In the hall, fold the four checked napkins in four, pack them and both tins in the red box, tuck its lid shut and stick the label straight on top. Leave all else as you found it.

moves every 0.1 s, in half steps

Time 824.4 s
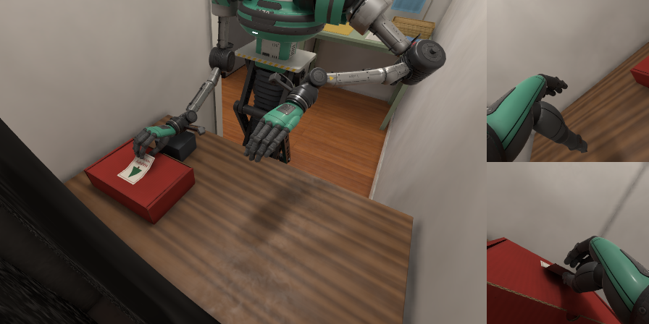C545 R423647399457561433461421453015t511542623i519571624m503573624r488570622l472572609e480609517 L515607366472590468559543568096t515512623i521394624m504394626r487393622l472396602e626567420

R507500510
R509498513
R509498516
R509498516
R509500516
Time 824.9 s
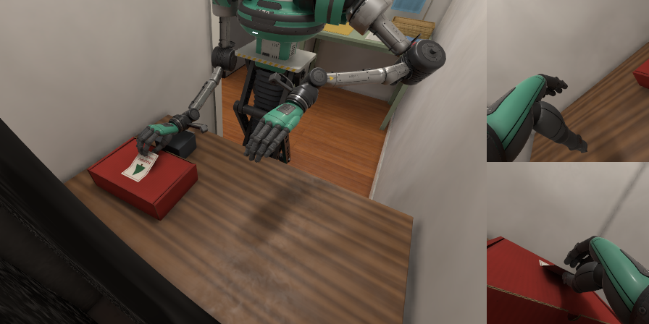C545 R425647402457561433461421452015t511542623i519571624m503573624r488570622l472572609e482609520 L515607366472590468559543568096t515512623i521394624m504394626r487393622l472396602e626567420

R509498513
R509496516
R510496518
R510494518
R509486513
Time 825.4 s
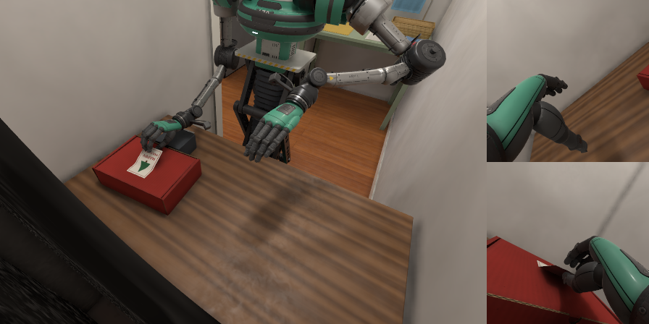C545 R427646406457561433461421452015t511542623i519571624m503573624r488570622l472572609e485609525 L515607366472590468559543568096t515512623i521394624m504394626r487393622l472396602e626567420

R507474510
R507470510
R505470511e516498513
R503480508e510498510
Re502500503
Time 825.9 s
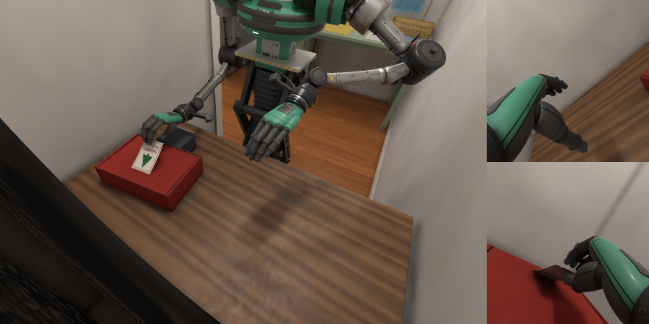C545 R429639408457561433461421453015t511542623i519571624m503573624r488570622l472572609e490609528 L515606366472590468559543568096t515512623i521394624m504394626r487393622l472396602e626567420

hold
hold
R500498500
hold
hold
